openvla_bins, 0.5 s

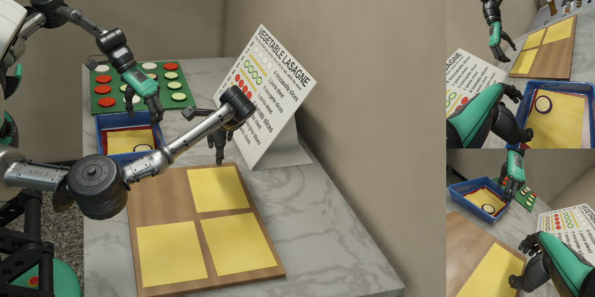R -18 8 1142, -6 82 57, -22 -57 79, 56, tips 15 11 124, 21 82 125, 4 82 125, -13 83 122, -28 84 109. L -226 -89 1278, -5 82 57, -87 -32 37, 63, tips 15 -8 124, 24 -85 125, 6 -86 125, -10 -40 66, -21 -39 59. Base. Camera 771, 6 -82 -57

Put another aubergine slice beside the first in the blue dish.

128 128 128 128 128 128 149 128 128 128 128 128 128 128 128 128 128 128 128 128 128 128 123 83 192 129 129 130 168 128 128 128 128 128 128 128 128 128 128 128 128 128 128 128 128 128 128
